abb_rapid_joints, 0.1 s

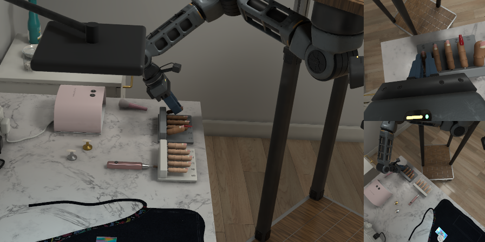R joints 100 102 -125 88 120 -91 20, 447 -447 50, -42 43 -80, 71 70 1, 13. Torso joints 228. Camera 1775 739 1036, -65 -57 -50, -68 73 7
MoveAbsJ [100.0,101.7,-124.6,87.6,120.2,-90.7,20.1], vmax, fine, tool0;
g_MoveTo 12.7;
Set_torso [227.7];

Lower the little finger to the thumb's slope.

MoveAbsJ [100.0,101.8,-124.6,87.6,120.1,-90.7,20.2], vmax, fine, tool0;
g_MoveTo 27.7;
